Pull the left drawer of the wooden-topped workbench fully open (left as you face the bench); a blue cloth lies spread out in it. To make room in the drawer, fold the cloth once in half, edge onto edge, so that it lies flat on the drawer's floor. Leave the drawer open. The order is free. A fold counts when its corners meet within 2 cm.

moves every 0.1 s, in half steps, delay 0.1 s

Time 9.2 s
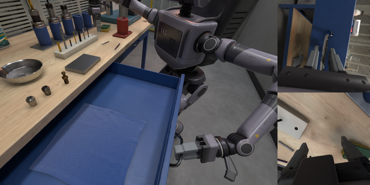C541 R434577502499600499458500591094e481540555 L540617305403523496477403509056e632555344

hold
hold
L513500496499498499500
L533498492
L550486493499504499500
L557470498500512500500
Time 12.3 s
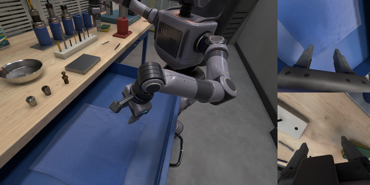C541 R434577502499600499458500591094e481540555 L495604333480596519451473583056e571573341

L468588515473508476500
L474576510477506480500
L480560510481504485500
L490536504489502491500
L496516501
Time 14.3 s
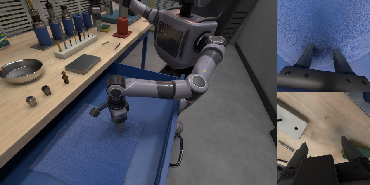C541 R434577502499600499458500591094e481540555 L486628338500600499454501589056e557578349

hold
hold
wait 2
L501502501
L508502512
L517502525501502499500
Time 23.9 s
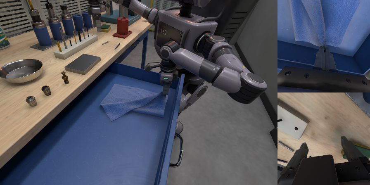C541 R434577502499600499458500591094e481539555 L543610375513599496527500596004e593565335

hold
L511502506498500491500
L525506516495502483500
L525520528495502486500
L521534538498502491500
L514546533
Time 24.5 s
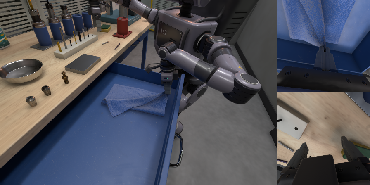C541 R434577502499600499458500591094e481540555 L548614381523597493528500596004e588567336

L507550520
L504548510
L501538504500500500500
L500520503
hold
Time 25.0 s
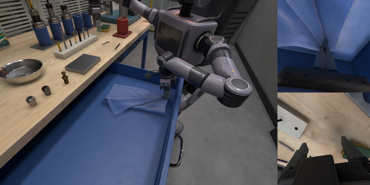C541 R434577502499600499458500591094e481540555 L549625384523597493528500596004e587572337

hold
hold
L503500506
L505500512e493496501
L505500512e493496501
Le497496500
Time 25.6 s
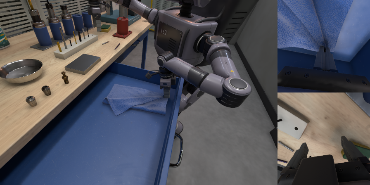C541 R434577502499600499458500591094e481539555 L549625386523597493528500596004e586571337

hold
hold
L500500500500500500530
hold
hold
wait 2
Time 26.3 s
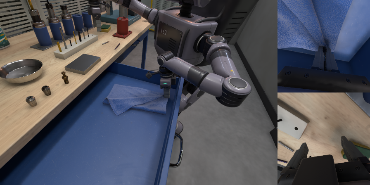C541 R434577502499600499458500591094e481540555 L549625386523597493528500596034e586571337

hold
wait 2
L500498500
L500484508500498500500
L495468512500494500500
L477452499500486503500
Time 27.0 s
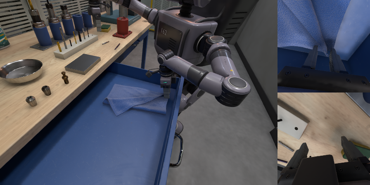C541 R434577502499600499458500591094e481540555 L549621387523597493527500596034e584570337

L454444479500478506500
L431462465500470508500
L416486457498466510500
L408498451498464510500
L408500451498464510500
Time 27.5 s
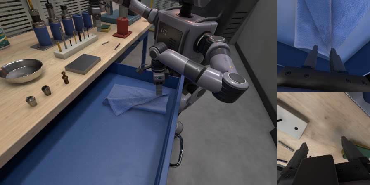C541 R434577502499600499458500591094e481540555 L531613378517598498499502600034e579567338

L408500451497466511500
L408500451497466511500
L408500451497464511500e461492513
L407500449498464513500
L407502449498464513500
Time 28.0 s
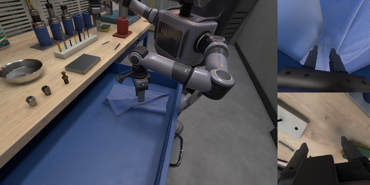C541 R434577502499600499458500591094e481539555 L506613365508600501466502594034e569566341

L408510451497466511500
L415530456498470510500
L427548460497474508500
L446552470497482505500
L464542481497488505500
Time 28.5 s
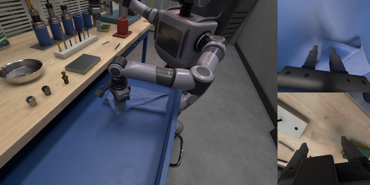C541 R434577502499600499458500591094e481539555 L485622355502600501443500582034e556569348

L482528489
hold
hold
hold
hold
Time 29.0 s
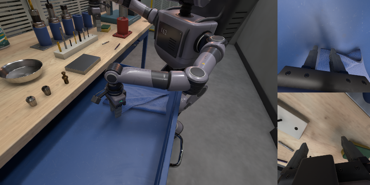C541 R434577502499600499458500591094e481539555 L483625353500600500441500581034e555570349

L504502502
L508504503
L510506505
L508506503
L504508502
L501512501
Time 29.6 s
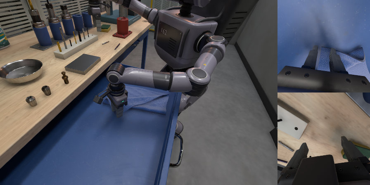C541 R434577502499600499458500591094e481539555 L485626354500600500441500581034e557571348

L500512500
L500512500
L500512500
L500500500
hold
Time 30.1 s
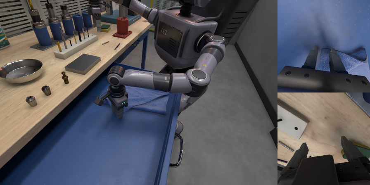C541 R434577502499600499458500591094e481539555 L485628354499600500441500581034e557572348

hold
hold
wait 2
L497502503501500499466
L496504504
L495504507
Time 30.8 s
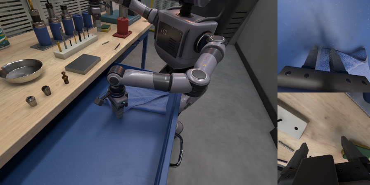C541 R434577502499600499458500591094e481539555 L485628355500600501441500581033e556572349

L494504508
L494504508
L494504508
L495504507
L497500505
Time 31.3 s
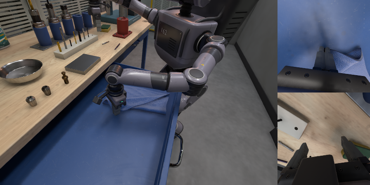C541 R434577502499600499458500591094e481539555 L483628357500600501441500581004e555572350

L501488510499504501500
L503472516498508504500
L507452523498512507500
L508436533500516508500
L507428544499524511500
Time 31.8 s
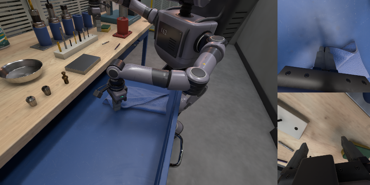C541 R434577502499600499458500591094e481539555 L484621361496600499447499585004e557569348

L506430551496530514500
L503442554496532517500
L498454555498532518500
L497464554498534518500
L494474553496534517500
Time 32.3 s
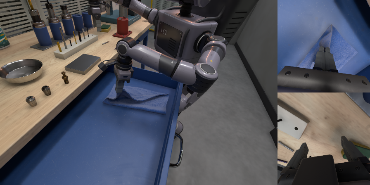C541 R434577502499600499458500591094e481539555 L485605375481598499472495596004e560564346

L491488553496534517500
L490500552496532517500
L489514550498534518500
L487526549498534515500
L487536549498530515500
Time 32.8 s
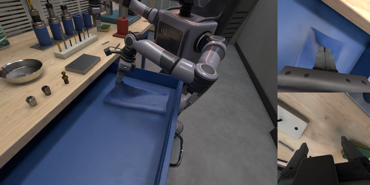C541 R434577502499600499458500591094e481539555 L482604388466594505504497600004e559567346

L486540547498528515500
L488538538498520513500
L493534528498514507500
L496522517
hold
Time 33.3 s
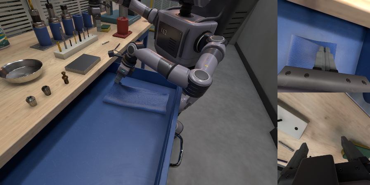C541 R434577502499600499458500591094e481539555 L479614399458590510524500597004e558573348

hold
hold
hold
L494504511499500499500
L486512523499500496500
L484530527499500496500
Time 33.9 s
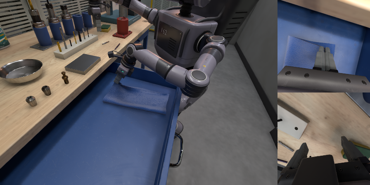C541 R434577502499600499458500591094e481539555 L478615401459591510524500597004e555573350

L486544520
L491542511499502499500
L494532505
L497520503500500500500
hold
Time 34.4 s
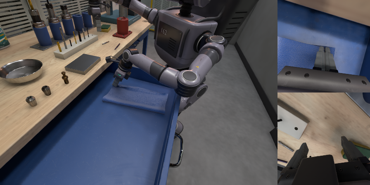C541 R434577502499600499458500591094e481539555 L475625404461592509524500597004e552577353

hold
hold
L500500500500500500536
hold
hold
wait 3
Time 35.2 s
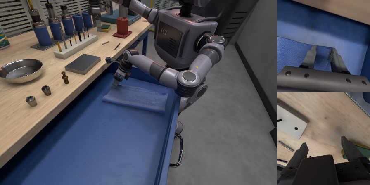C541 R434577502499600499458500591094e481539555 L475625404461591509524500597040e552577353

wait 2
L504492504
L512478511
L522456510
L533430498499500496500
L543418483498500489500e512446481
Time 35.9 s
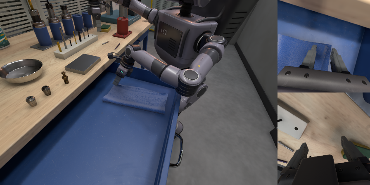C541 R434577502499600499458500591094e481539555 L480615405461592509524500597040e553573351

L554416470497500481500e517442483
L562420461494500473500
L565420456493500468500
L564426454493500468500
L562424455493500468500e516442494
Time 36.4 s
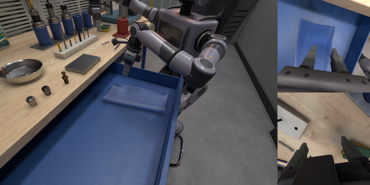C541 R434577502499600499458500591094e481539555 L496593395483599504524500597040e557559347

L556434461493500471500e519434497
L544446469496500477500e518440500
L528464480498500486500e514456501
L513486491e506482500
hold
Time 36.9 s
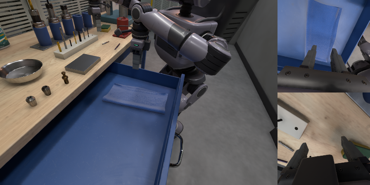C541 R434577502499600499458500591094e481539555 L506582388500600500524500597040e561546347

L500500500499500499500
hold
hold
L486516505502500509469
L470534511505500517500
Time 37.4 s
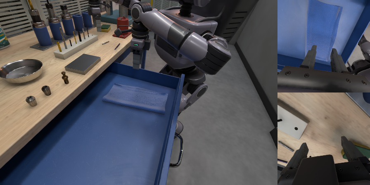C541 R434577502499600499458500591094e481539555 L505583389498600500524500597040e561547347

L454554517506500524500
L443564524507500532500
L438570526508500536500
L433574527508500536500
L432578529508500536500
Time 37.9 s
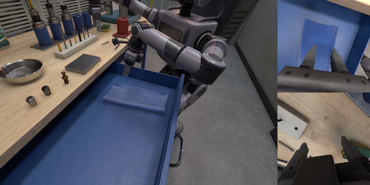C541 R434577502499600499458500591094e481539555 L490600395471595507524500597040e560558345

L430580530509500535500
L436580528507500529500
L443576524506500522500
L455562519502500514500
L468546512502500509500
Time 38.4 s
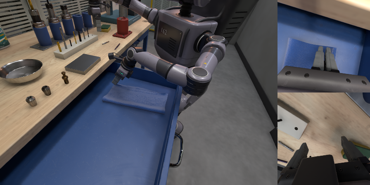C541 R434577502499600499458500591094e481539555 L474620402451586512523500597008e556572349

L483524508501500504500
hold
hold
hold
L501502501
L501506504
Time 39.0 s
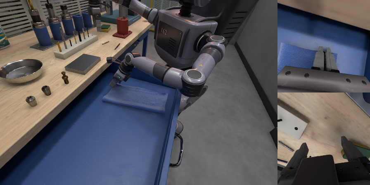C541 R434577502499600499458500591094e481539555 L471623403449585512523500597008e555574350

L501508507
L501508507
L500506508
L501504510e494494503
L502502511
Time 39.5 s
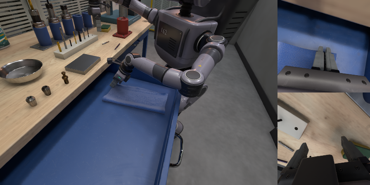C541 R434577502499600499458500591094e481539555 L472625405449585512523500597008e554574351

L504500510
L504502510
L502502511
L502502511
L504506510
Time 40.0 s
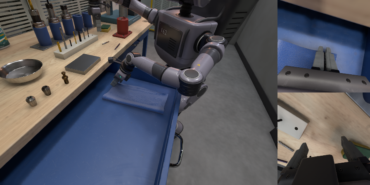C541 R434577502499600499458500591094e481539555 L472625408449585512523500597008e553574351

L502508509
L501510507
L501514504
L500500500500500500500
hold
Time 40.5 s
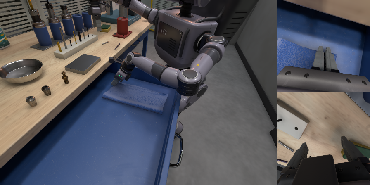C541 R434577502499600499458500591094e481539555 L473626409448585512523500597008e553575352

hold
hold
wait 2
L501500499
L501486499501502499500
L504468496500502497500
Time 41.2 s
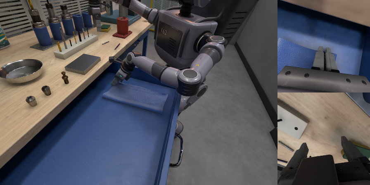C541 R434577502499600499458500591094e481540555 L473625409449585513524500597008e553574351

L512450481499500490500
L520444469495500483500
L520454466495500483500
L519466470497500484500
L511482482
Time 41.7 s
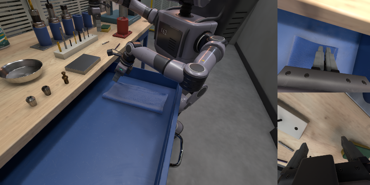C541 R434577502499600499458500591094e481539555 L478613402460591510524500597008e554566349

hold
L500500500
hold
L500502503
L496510520501506504500
L492520536502514509500
L489530548504518513500
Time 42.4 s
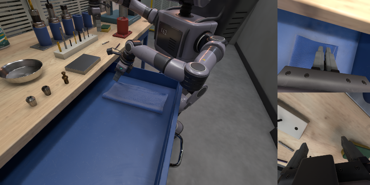C541 R434577502499600499458500591094e481539555 L477613404459591512527499596008e554566349

L487536549504518513500
L492538534502512509500
L496536517
L498522504
hold
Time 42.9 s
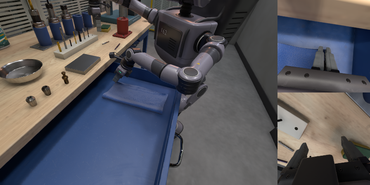C541 R434577502499600499458500591094e481539555 L475623413454587519537500593008e552573352

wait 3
L501502501
L501506501
L501510504
L501510504
L503510506
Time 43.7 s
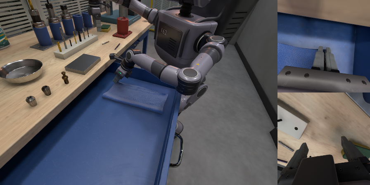C541 R434577502499600499458500591094e481539555 L475624413454587519537500593008e552574352

L503510506
L501512504
L501512504
L501514501
L501516501
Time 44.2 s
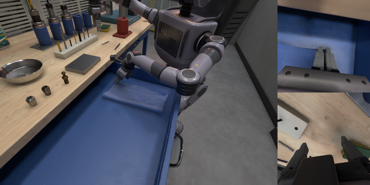C541 R434577502499600499458500591094e481539555 L476626414454587518537500593008e552575353

L500500500500500500500
hold
hold
hold
hold
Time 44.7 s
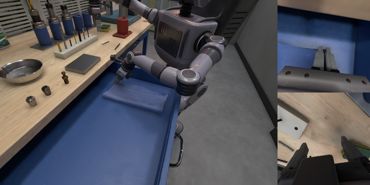C541 R434577502499600499458500591094e481540555 L476626414454587518537500593008e552575352

hold
L501482499
L503462492500502497500
L507448469498502491500
L512446447494500484500
L513454445494500484500
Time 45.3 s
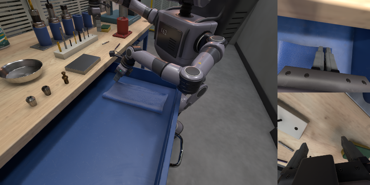C541 R434577502499600499458500591094e481539555 L477616408459590517538500593008e553569350

L510468457495500488500
L506484473496500493500
hold
hold
hold
L501506516501498501526
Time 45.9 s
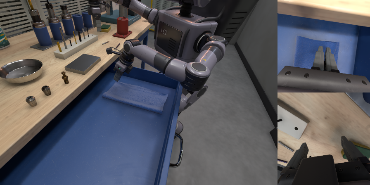C541 R434577502499600499458500591094e481539555 L479612402465592515538500593008e555566349

L501512531503496503500
L502516544503498506500
L502518547503498506500
L500528543501496504500
L499536535501498504500
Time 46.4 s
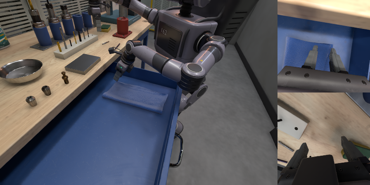C541 R434577502499600499458500591094e481539555 L479616411461591515535499593034e551569352

L499536520
L500532508
L499518501
hold
hold
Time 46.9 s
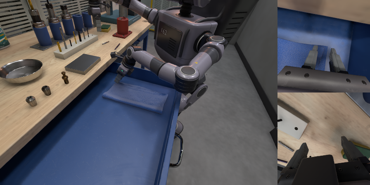C541 R434577502499600499458500591094e481539555 L479623415459590515535500594034e550573353

L501500499
L501504499
L500510500
L500512500
L500512500
L500512500
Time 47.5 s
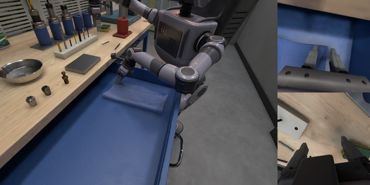C541 R434577502499600499458500591094e481539555 L479625415459590515535500594034e550574353

L500512500
L500512500
L500498500
hold
hold
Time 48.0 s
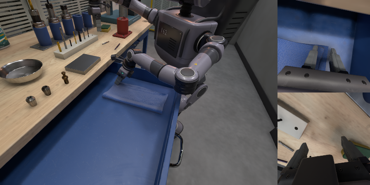C541 R434577502499600499458500591094e481540555 L479626415459590515535500594034e550574354

hold
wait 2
L499500496500498500466
L497500494
L496500490
L495500488
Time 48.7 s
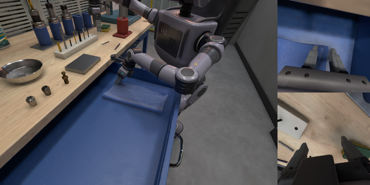C541 R434577502499600499458500591094e481539555 L479626414459590515534500594011e551574353

L496500490
L496502490
hold
L499500496
L499490493
